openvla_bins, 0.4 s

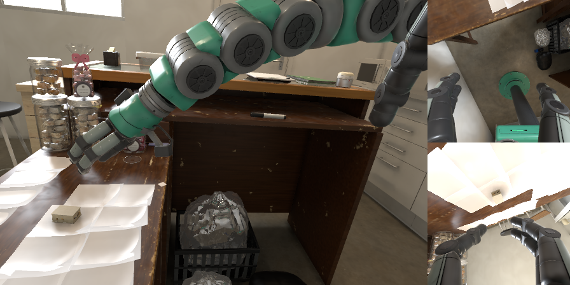R -211 28 429, -75 61 25, -22 13 -97, 40, tips 0 -29 146, 12 28 146, -12 28 147. L 132 -4 145, -9 93 35, 24 -32 92, 126, tips 0 75 145, 12 -74 147, -12 -74 147. Camera 323, 9 -93 -35

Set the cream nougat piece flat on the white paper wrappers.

done
